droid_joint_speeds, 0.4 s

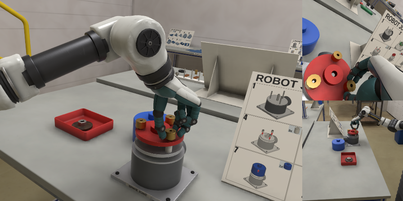R joints 39 56 66 46 -75 -1, 498 -666 152, 0 0 -100, 94 -34 0, 25, tips 15 27 124, 24 65 125, 6 68 125, -10 40 66, -21 39 59. Torso joints 337. Base. Camera 80 -902 387, 77 54 -33, 60 -80 8

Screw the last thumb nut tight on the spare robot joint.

[0.00, 0.00, 0.00, 0.00, 0.00, 0.00, 0.95, 0.003, 0.020, -0.005, -0.002, -0.010, -0.002, 0.000, -0.009, -0.002, 0.000, 0.000, -0.008, 0.000, 0.000, -0.005, 0.000, 0.000, 0.000, 0.000]
